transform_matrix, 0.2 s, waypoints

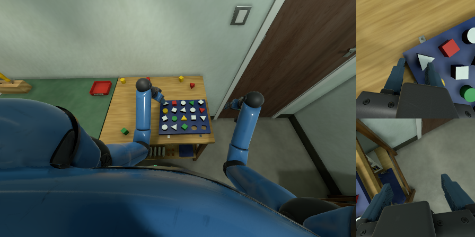R 586 -215 880, 43 0 -90, 0 -100 0, 94. L 551 256 856, 38 -14 -91, -35 -94 0, 40. Base. Camera 95 17 1486, 48 13 -87, 25 -97 0
right matrix: 0.901 -0.002 0.434 0.586 0.000 -1.000 -0.004 -0.215 0.434 0.004 -0.901 0.880; gripper: 0.094
left matrix: 0.857 -0.349 0.380 0.551 -0.319 -0.937 -0.143 0.256 0.406 0.001 -0.914 0.856; gripper: 0.040
base: 0.000 0.000 0.000

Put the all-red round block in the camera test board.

right matrix: 0.901 -0.002 0.433 0.586 0.000 -1.000 -0.004 -0.215 0.433 0.004 -0.901 0.880
left matrix: 0.888 -0.235 0.395 0.590 -0.215 -0.972 -0.096 0.291 0.407 0.001 -0.914 0.856; gripper: 0.048
